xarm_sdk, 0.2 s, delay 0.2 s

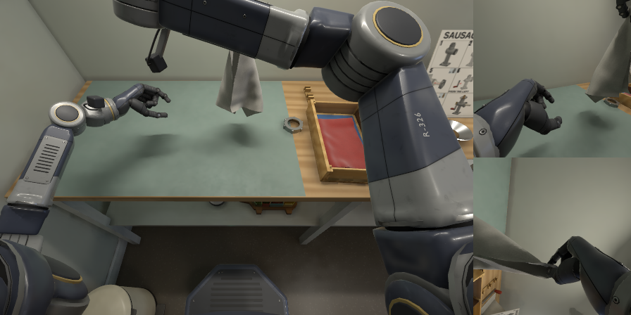R 600 12 1249, 42 -80 -43, 89 46 2, 0, tips 14 40 124, 16 53 125, 7 45 63, -11 43 56, -22 42 51. L 587 223 1016, 17 -75 -63, -92 10 -37, 20, tips 15 -22 124, 15 -71 125, 6 -43 74, -10 -40 66, -22 -39 60. Base. Head 0 55. Camera 106 2 1432, 57 0 -82, 0 -100 0
right.set_servo_cartesian([599.7, 11.9, 1248.5, 176.9, 64.3, 114.6])
right.set_gripper_position(0)
right.move_thumb(13.5, 39.9, 123.7)
right.move_index(16.5, 53.0, 125.1)
right.move_middle(6.8, 45.1, 63.0)
right.move_ring(-10.6, 42.6, 55.9)
right.move_little(-22.0, 41.9, 50.8)
left.set_servo_cartesian([586.8, 223.4, 1016.2, -149.6, -42.8, -117.8])
left.set_gripper_position(178)
left.move_thumb(15.3, -22.3, 124.2)
left.move_index(15.2, -71.4, 125.2)
left.move_middle(6.4, -43.4, 74.2)
left.move_ring(-9.7, -40.1, 66.1)
left.move_little(-21.5, -38.8, 59.8)
base.move(0.0, 0.0, 0.0)
head.move(0.0, 54.9)

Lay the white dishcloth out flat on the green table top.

right.set_servo_cartesian([606.2, 11.6, 1247.1, 177.0, 63.9, 112.6])
right.move_thumb(19.3, 70.3, 108.8)
right.move_index(23.0, 22.9, 108.1)
right.move_middle(6.7, 45.1, 63.0)
right.move_ring(-10.3, 42.6, 55.9)
right.move_little(-21.5, 41.6, 51.3)
left.set_servo_cartesian([576.4, 198.9, 1019.8, -150.7, -54.2, -110.1])
left.set_gripper_position(177)
left.move_thumb(14.6, -22.0, 124.3)
left.move_index(15.1, -71.1, 125.2)
left.move_middle(6.4, -43.4, 75.0)
left.move_ring(-9.8, -40.1, 66.8)
left.move_little(-21.3, -39.0, 59.1)
base.move(-0.1, -0.1, 0.0)
